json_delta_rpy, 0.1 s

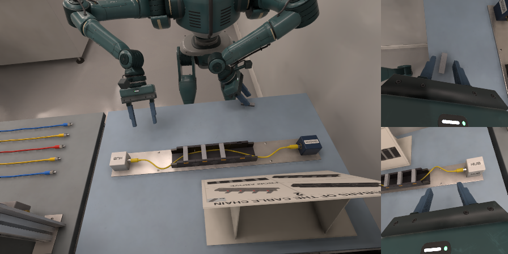R 562 -275 124, 68 6 -73, 8 -100 -1, 60. L 423 121 38, 20 60 -78, 95 -30 1, 42. Base. Camera 988 -94 673, -58 -3 -82, 5 100 -8

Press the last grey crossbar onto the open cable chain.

{"left": {"position": {"x": 0.3, "y": 1.3, "z": -5.0}}}
